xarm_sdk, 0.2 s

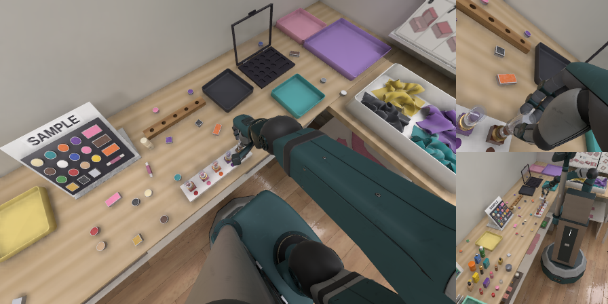R 151 370 127, -2 -3 -100, 29 96 -3, 13, tips 16 33 124, 22 60 125, 4 60 125. Base. Head 52 69. Camera -25 217 606, 23 28 -93, 78 -62 0
arm.set_servo_cartesian([151.4, 369.8, 126.9, -178.2, -0.5, 163.0])
arm.set_gripper_position(113)
arm.move_thumb(15.9, 32.5, 124.2)
arm.move_index(22.0, 60.5, 124.9)
arm.move_middle(3.9, 60.2, 125.4)
base.move(0.0, 0.0, 0.0)
head.move(51.5, 68.7)

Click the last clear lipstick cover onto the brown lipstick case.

arm.set_servo_cartesian([151.6, 368.5, 122.7, -178.2, -0.5, 163.0])
arm.set_gripper_position(2)
arm.move_thumb(17.7, 54.8, 115.9)
arm.move_index(20.5, 46.2, 119.2)
arm.move_middle(4.1, 51.7, 121.9)
